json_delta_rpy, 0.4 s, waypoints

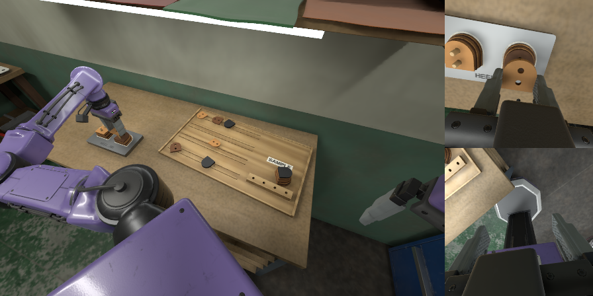R 326 -66 328, 0 0 -100, 0 -100 0, 94. L 104 721 88, -2 1 -100, 45 -89 -1, 46. Base. Head 50 51. Camera 99 59 597, 41 48 -78, 77 -64 0

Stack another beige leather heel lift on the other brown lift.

{"right": {"position": {"x": 1.0, "y": -1.1, "z": 0.1}}, "left": {"position": {"x": -1.4, "y": -1.3, "z": -4.3}, "rotation": {"roll": 0.1, "pitch": 0.1, "yaw": 0.3}, "grip": 0.39}, "base": {"forward": 0.0, "left": 0.0, "turn_left": -0.1}, "head": {"pan": -0.8, "tilt": -0.6}}
